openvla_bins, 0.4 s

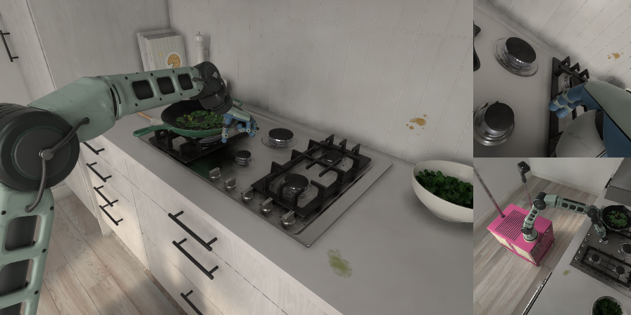R 5 -65 884, 2 84 54, 90 -25 34, 75, tips 13 -5 105, 20 83 105, 6 82 105, -8 34 55, -18 33 50. Camera 540, 0 -85 -52

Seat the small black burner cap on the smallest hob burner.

done
